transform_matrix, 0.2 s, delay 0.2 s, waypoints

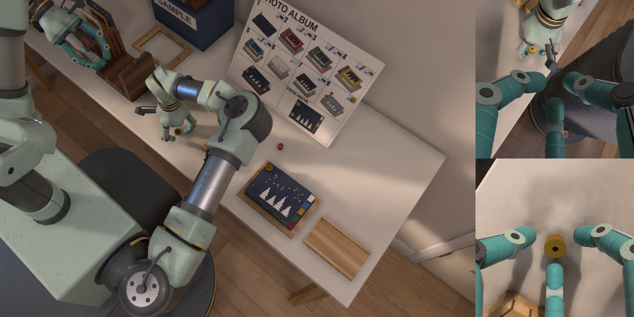R 395 121 820, 0 0 -100, 97 24 0, 39, tips 0 -28 147, 24 14 147, -24 14 147. L 329 279 1080, 17 -73 -67, -38 -67 63, 19, tips 0 18 147, 15 -9 147, -15 -9 147. Base. Camera 84 -362 1802, 33 26 -91, 65 -76 2
right matrix: -0.240 0.971 0.001 0.395 0.971 0.240 -0.002 0.121 -0.002 0.000 -1.000 0.820; gripper: 0.039; thumb: 0.000 -0.028 0.147; index: 0.024 0.014 0.147; middle: -0.024 0.014 0.147
left matrix: 0.907 -0.384 0.171 0.329 -0.148 -0.672 -0.726 0.279 0.394 0.633 -0.666 1.080; gripper: 0.019; thumb: 0.000 0.018 0.147; index: 0.015 -0.009 0.147; middle: -0.015 -0.009 0.147
base: 0.000 0.000 0.000

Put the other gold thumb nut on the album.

right matrix: -0.232 0.973 0.006 0.395 0.973 0.232 -0.007 0.121 -0.008 0.004 -1.000 0.814; gripper: 0.040
left matrix: 0.911 -0.377 0.169 0.329 -0.144 -0.674 -0.724 0.279 0.387 0.635 -0.669 1.080; gripper: 0.020; index: 0.016 -0.009 0.147; middle: -0.016 -0.009 0.147
base: 0.000 0.001 0.000
